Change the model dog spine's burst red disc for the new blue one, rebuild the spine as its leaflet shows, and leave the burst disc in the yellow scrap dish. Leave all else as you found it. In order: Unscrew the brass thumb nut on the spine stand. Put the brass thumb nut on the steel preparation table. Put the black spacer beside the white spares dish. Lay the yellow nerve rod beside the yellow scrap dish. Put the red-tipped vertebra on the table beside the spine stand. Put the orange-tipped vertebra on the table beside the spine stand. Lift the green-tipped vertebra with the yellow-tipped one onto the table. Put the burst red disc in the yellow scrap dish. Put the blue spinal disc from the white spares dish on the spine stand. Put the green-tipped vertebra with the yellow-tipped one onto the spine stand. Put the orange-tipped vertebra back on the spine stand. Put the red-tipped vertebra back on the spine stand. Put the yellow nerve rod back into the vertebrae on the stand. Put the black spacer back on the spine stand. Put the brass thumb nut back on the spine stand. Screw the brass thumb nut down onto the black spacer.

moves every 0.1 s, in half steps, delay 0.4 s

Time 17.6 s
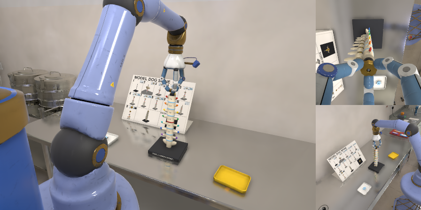C520 R520553449499600499423499437021t500483646i515510646m483510646e481484377

Rt502520489i476482483
Rt502520489i476482482m523489487
R500498500t502520489
R501496498t502520489i476482483
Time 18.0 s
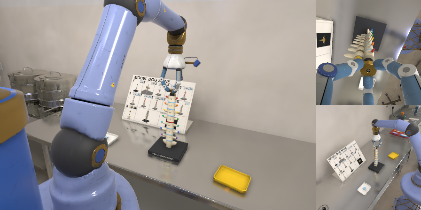C520 R520553449500600499436499423021t500483646i514510646m482510646e482484377

Rt502520489m522489487
R501494498t502520489i475482482
Rt502520489
Rt502520489
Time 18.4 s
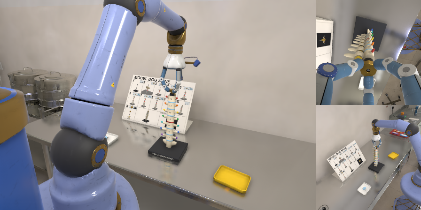C520 R520553449500600499436499423021t500483646i514510646m482510646e482484377

Rt502520489
Rt502520489
Rt501515492i481486487m517492491
Rt500505498i493495497m506497498
Rt500499500i501500500m499500500
Rt500499500i501500500m499500500
Rt500499499i501501499m499501499
Rt500498499i502501499m499501499
R500500500t500494500i506503500m496503500
Rt500491501i509504501m493504501
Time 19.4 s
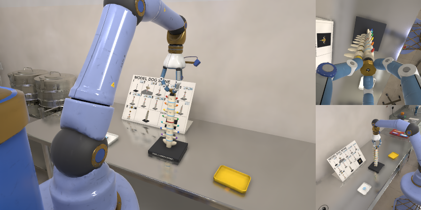C520 R520552449500600499435500424025t500481646i516511647m480511647e482483377

Rm495503501
Rm498501500
Ri502501500
R500502500t500499500
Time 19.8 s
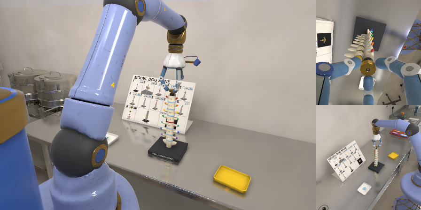C520 R520552449500600499435500424036t500474646i521513646m476514646e482483377

R500504500500502500500i501500500
R500502500500514500500
R499500502500534500500
R500500500500560500500
R500500500500580500500
